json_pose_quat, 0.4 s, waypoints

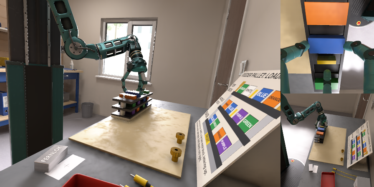R 281 336 122, 0 0 -100, -99 10 0, 81, tips 0 -49 153, 39 23 154, -45 26 153. Base. Camera 799 -158 235, -69 71 -17, 70 71 10
{"arm": {"position": [0.281, 0.336, 0.122], "rotation": [0.002, 0.670, -0.742, 0.000], "gripper": 0.081, "thumb": [0.000, -0.049, 0.153], "index": [0.039, 0.023, 0.154], "middle": [-0.045, 0.026, 0.153]}, "base": [0.000, 0.000, 0.000]}

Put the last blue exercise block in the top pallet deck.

{"arm": {"position": [0.281, 0.336, 0.114], "rotation": [0.001, 0.670, -0.743, 0.000], "gripper": 0.066, "thumb": [0.000, -0.036, 0.151], "index": [0.026, 0.015, 0.151], "middle": [-0.046, 0.026, 0.153]}}
